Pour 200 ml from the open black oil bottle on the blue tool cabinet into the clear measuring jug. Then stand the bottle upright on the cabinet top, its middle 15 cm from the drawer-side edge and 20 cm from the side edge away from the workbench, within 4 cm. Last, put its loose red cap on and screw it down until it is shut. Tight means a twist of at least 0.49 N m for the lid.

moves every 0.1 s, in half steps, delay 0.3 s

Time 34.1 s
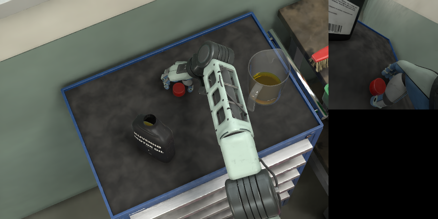C564 R492873447500600500403500522059t513505605i517577606m504577605r489577602l476578591e537815342

hold
hold
hold
R503498499
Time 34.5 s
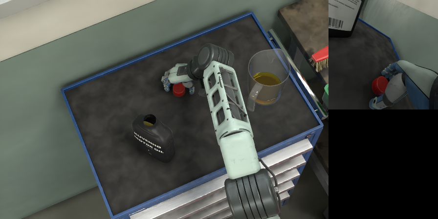C564 R492875447500600500403500522062t513502605i518576606m504577605r489577602l476578591e537815342

R504498500
hold
hold
hold
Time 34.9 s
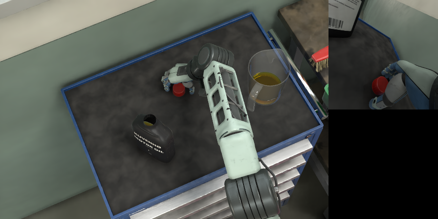C564 R492875447500600500403500522062t513502605i518576606m504577605r489577602l476578591e537815342

Rt500503500i500497500m500495500r500495500l500495501
hold
Rt500503500i500496500m500495500r500495500l500494500
Rt500503500i500496500m500495500r500495500l500495500
